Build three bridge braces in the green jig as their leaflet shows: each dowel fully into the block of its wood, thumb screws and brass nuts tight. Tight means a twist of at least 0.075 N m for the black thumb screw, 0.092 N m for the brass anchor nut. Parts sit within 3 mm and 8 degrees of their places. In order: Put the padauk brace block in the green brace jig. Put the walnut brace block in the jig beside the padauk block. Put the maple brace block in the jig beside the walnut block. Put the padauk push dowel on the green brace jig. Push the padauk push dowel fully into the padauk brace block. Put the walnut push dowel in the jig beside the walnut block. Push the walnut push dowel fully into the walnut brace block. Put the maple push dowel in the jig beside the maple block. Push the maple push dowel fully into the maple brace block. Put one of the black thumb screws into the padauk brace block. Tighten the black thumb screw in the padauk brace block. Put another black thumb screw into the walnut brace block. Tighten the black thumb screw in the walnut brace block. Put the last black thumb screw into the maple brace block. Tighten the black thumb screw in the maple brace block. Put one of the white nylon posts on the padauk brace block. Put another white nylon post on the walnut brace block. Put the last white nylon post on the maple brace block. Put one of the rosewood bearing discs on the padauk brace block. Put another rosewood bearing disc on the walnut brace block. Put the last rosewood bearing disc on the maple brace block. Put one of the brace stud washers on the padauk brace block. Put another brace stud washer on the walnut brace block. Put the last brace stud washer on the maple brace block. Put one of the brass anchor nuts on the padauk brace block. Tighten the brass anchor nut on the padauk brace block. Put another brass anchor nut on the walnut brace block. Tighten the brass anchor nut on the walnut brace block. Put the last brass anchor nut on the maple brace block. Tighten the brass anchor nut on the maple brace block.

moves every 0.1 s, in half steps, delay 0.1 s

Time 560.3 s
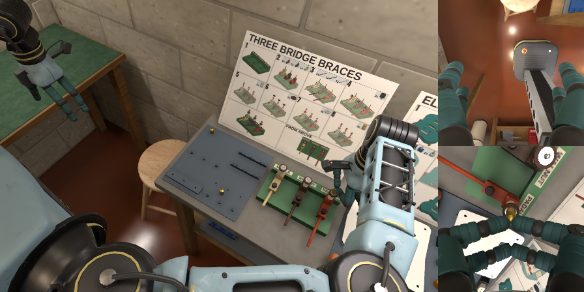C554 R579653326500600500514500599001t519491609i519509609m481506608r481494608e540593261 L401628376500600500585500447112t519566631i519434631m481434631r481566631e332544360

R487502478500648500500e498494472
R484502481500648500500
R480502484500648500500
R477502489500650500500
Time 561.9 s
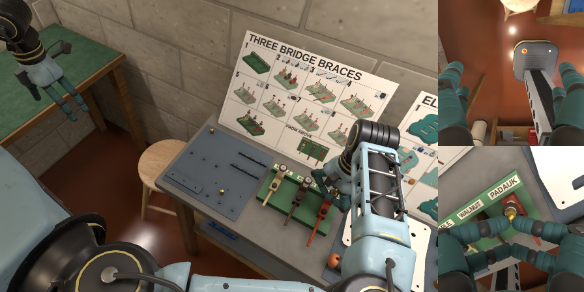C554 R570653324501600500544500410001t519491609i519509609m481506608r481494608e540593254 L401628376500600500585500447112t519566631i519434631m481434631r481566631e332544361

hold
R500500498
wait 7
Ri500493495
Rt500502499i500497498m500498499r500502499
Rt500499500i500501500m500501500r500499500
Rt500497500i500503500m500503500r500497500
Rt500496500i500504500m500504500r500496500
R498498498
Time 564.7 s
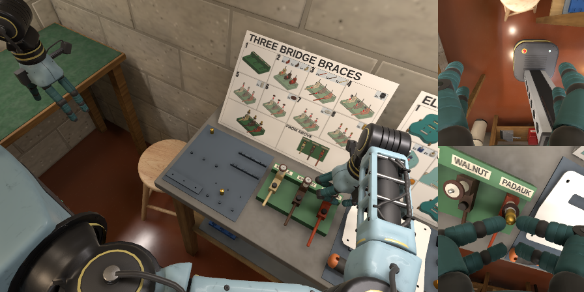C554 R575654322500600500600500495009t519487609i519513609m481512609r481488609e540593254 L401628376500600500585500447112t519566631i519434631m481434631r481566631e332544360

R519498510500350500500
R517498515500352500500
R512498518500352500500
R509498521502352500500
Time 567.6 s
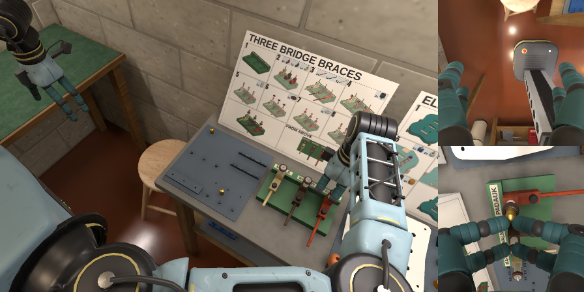C554 R571653329500600500439500421002t519491610i519509610m481507609r481492609e540592259 L401628376500600500585500447112t519566631i519434631m481434631r481566631e332544360

Rt500503496i500495495m500496496r500504496
Rt500504497i500494496
Ri500493496m500495497r500505497
R498500500500508500500t500505497
R500500502500520500500
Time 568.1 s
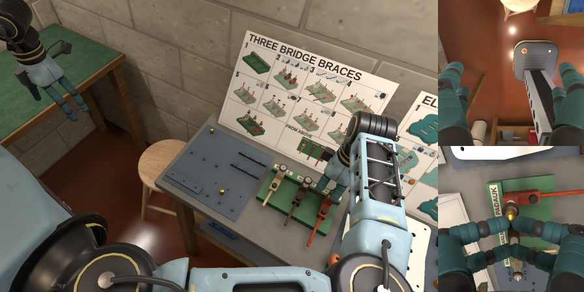C554 R571653329500600500439500421002t519491609i519509609m481506607r481494607e540592259 L401628376500600500585500447112t519566631i519434631m481434631r481566631e332544360

R505500505500554500500
R512502508500594500500
R516502509500626500500
R520502506500642500500
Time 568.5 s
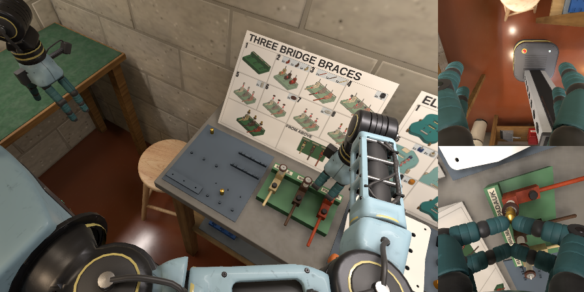C554 R572653330500600500421500439002t519491609i519509609m481506607r481494608e540592261 L401628376500600500585500447112t519566631i519434631m481434631r481566631e332544360

R521502502500646500500
R522502497500648500500e499500513
R521502491500650500500
R520500488500650498500
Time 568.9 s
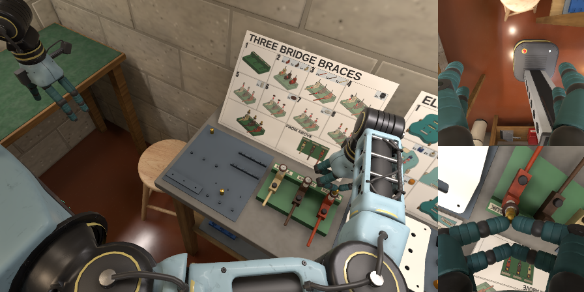C554 R575653331499600500401499515002t519491609i519509609m481506607r481494608e540593264 L401628376500600500585500447112t519566631i519434631m481434631r481566631e332544360

R517502482500650498500
R514502479500650498500
R509502476502650500500
R505502474502650500500e502496481
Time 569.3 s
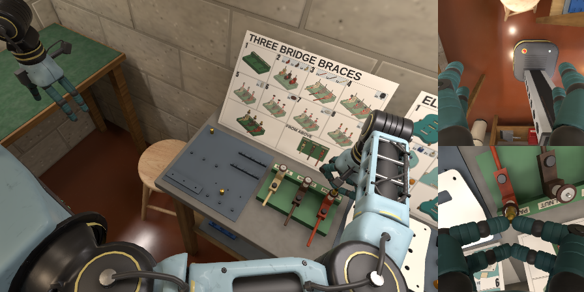C554 R579653329500600500445500584001t519491609i519509609m481506607r481494608e540593263 L401628376500600500585500447112t519566631i519434631m481434631r481566631e332544360

R498502474500648500500
R495502475500648500500
R491502475500648500500
R485502479500650500500
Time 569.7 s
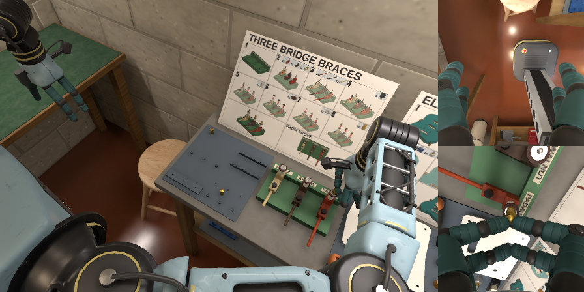C554 R579653325500600500526500596001t519491609i519509609m481506607r481494608e540593259 L401628376500600500585500447112t519566631i519434631m481434631r481566631e332544360

R482502481500650500500
R479502486500650500500
R477502491500650500500e498498482
R474502495500650500500e499496486
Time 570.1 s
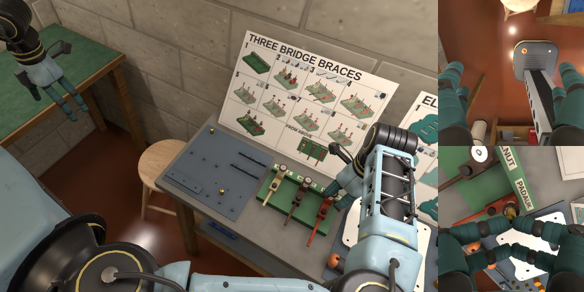C554 R577653322500600500590500544001t519491609i519509609m481506607r481494608e540593255 L401628376500600500585500447112t519566631i519434631m481434631r481566631e332544360

R475502499500648500500e501496494
R475502505498648500500
R477502509498640500500
R482502512500630500500
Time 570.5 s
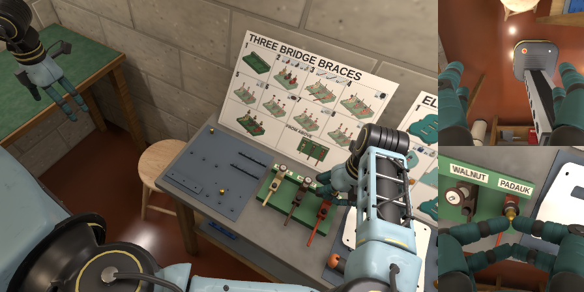C554 R573653322501600500593500463001t519491609i519509609m481506607r481494608e540592253 L401628376500600500585500447112t519566631i519434631m481434631r481566631e332544361

R486502511500604500500
R490502508500574500500
R493502504500544500500
hold
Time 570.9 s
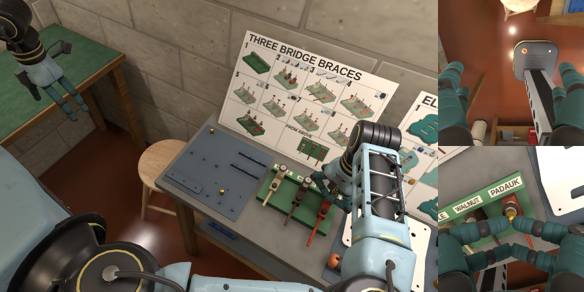C554 R571653324500600500553499415001t519491609i519509609m481506607r481494608e540593254 L401628376500600500585500447112t519566631i519434631m481434631r481566631e332544361

R498502500500510502500
hold
hold
R498502498
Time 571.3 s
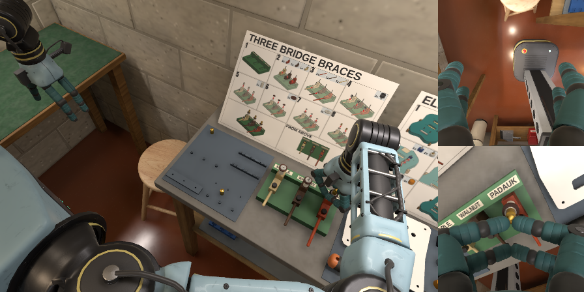C554 R570653324500600500544500410001t519491609i519509609m481506607r481494608e540593254 L401628376500600500585500447112t519566631i519434631m481434631r481566631e332544361

R500500498500500500500
hold
hold
Rt500504498i500493495r500504497
hold
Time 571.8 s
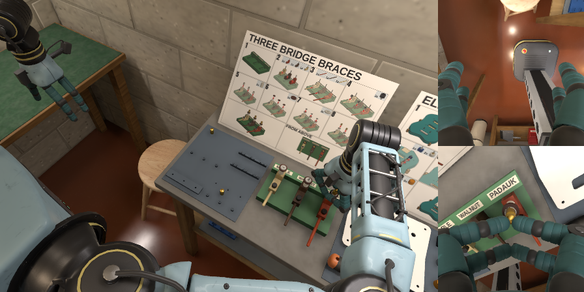C554 R571653324500600500544500410001t519491609i519509609m481506607r481494608e540593254 L401628376500600500585500447112t519566631i519434631m481434631r481566631e332544361

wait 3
Ri500494495
Rt500501499i500497498m500498499r500502499
Rt500499500i500501500m500501500r500499500
Rt500497500i500503500m500503500r500497500
Rt500496500i500504500m500504500r500496500
R498498498
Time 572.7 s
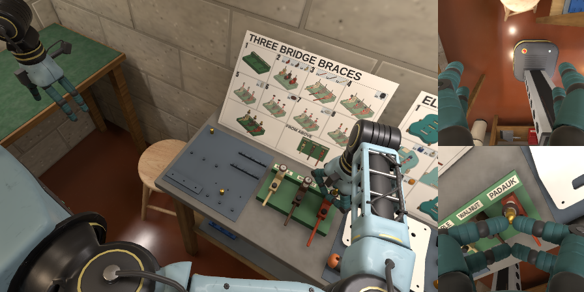C554 R571654324500600500544500410005t519489609i519510609m481508608r481492608e540593254 L401628376500600500585500447112t519566631i519434631m481434631r481566631e332544360

Rt500499500m500503500r500497500
Rm500503501r500497501
hold
R500498498500490500500
R499500496500476500500
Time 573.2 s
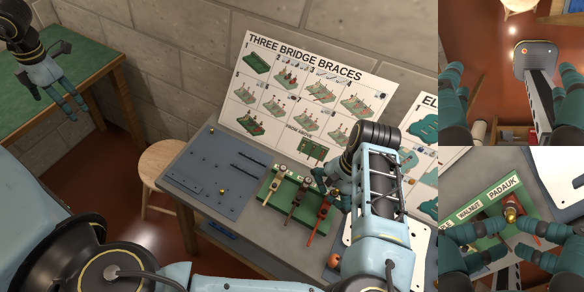C554 R571654324500600500544500410009t519488609i519513609m481512609r481488609e540593254 L401628376500600500585500447112t519566631i519434631m481434631r481566631e332544360

R503500493500440500500
R508500488500402500500
R513500485500372500500
R517500486500358500500
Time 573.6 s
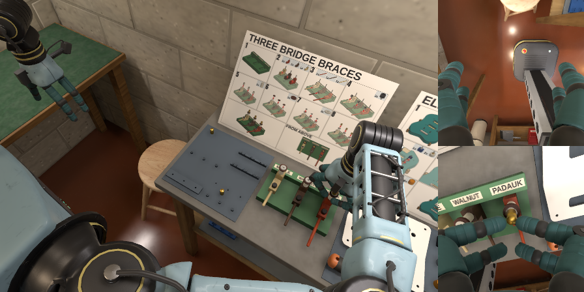C554 R572654323500600500573500432009t519488609i519513609m481512609r481488609e540593254 L401628376500600500585500447112t519566631i519434631m481434631r481566631e332544360

R521500491500354500500
R522498495500352500500
R521498502502352500500e501498512
R520498506502352500500e501494516
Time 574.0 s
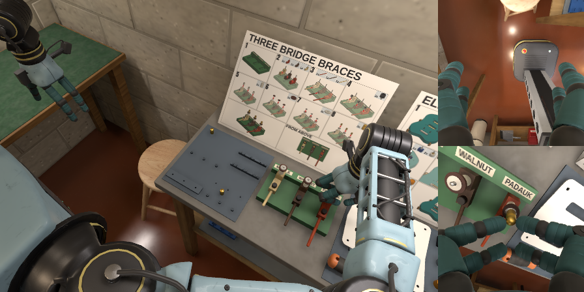C554 R575654322500600500600500508009t519488609i519513609m481512609r481488609e540594254 L401628376500600500585500447112t519566631i519434631m481434631r481566631e332544360

R519498510500350500500
R515498513500350498500
R512498518500350498500
R509498521500352500500
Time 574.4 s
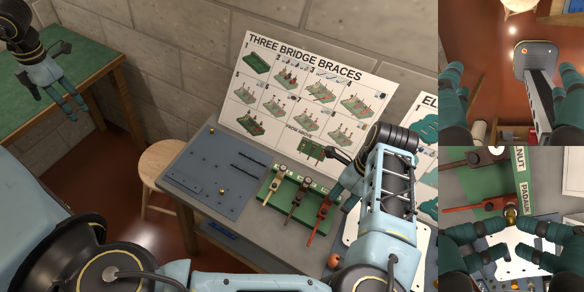C554 R578654324500600500560500580009t519488609i519513609m481512609r481488609e540593257 L401628376500600500585500447112t519566631i519434631m481434631r481566631e332544360

R503498522500352500500
R499498523500352500500e500496527
R492498522502350500500
R488496521502350500500
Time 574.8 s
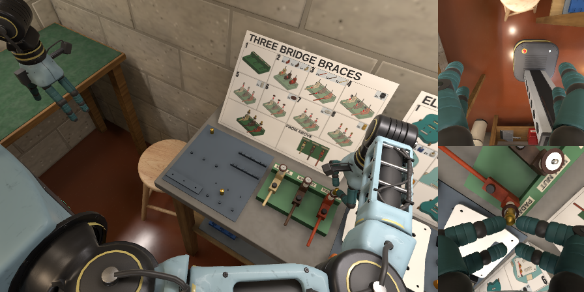C554 R579654328500600500480500598009t519488609i519513609m481512609r481488609e540594261 L401628376500600500585500447112t519566631i519434631m481434631r481566631e332544360

R485496517502352500500
R481498514500352500500
R477500509500352498500
R475500505500352498500
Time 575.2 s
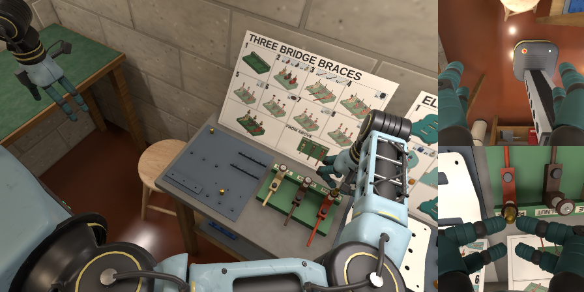C554 R577654331499600500414499550009t519488609i519513609m481512609r481488609e540594263 L401628376500600500585500447112t519566631i519434631m481434631r481566631e332544360

R475498499500352500500e501494494
R474498495500352500500e503492493
R478498492500360500500
R479500490500374500500
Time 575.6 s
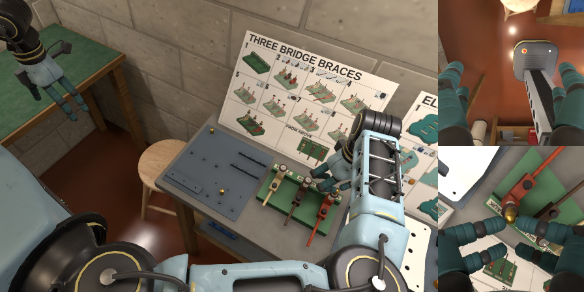C554 R573654331500600500405500469009t519488609i519513609m481512609r481488609e540593262 L401628376500600500585500447112t519566631i519434631m481434631r481566631e332544360

R486498491500400500500
R490498492500428500500
R492498493500458500500
hold
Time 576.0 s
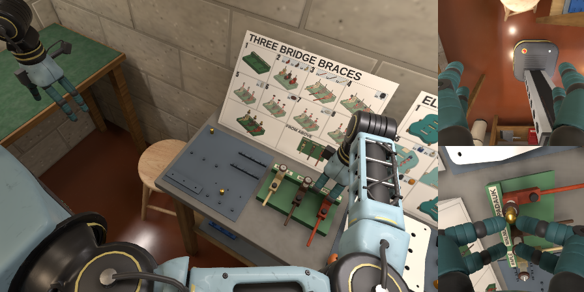C554 R571654330500600500435500424009t519488609i519513609m481512609r481488609e540593260 L401628376500600500585500447112t519566631i519434631m481434631r481566631e332544360

hold
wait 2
Rt500503500i500496500m500497500r500503500
Rt500505500i500495500m500495500r500505500
Ri500495500
